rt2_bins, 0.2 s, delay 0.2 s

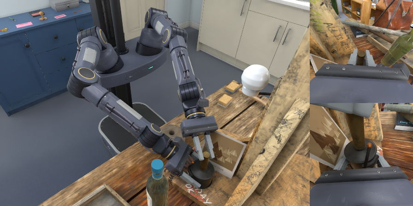R 799 -212 61, 83 34 -44, 38 -93 -1, 78. L 801 -211 176, 80 -45 -40, -49 -87 -1, 24. Camera 995 -570 748, -58 46 -67, 63 77 -1

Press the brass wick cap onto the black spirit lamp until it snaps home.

0 128 128 128 128 128 128 39 129 129 127 128 128 128 117
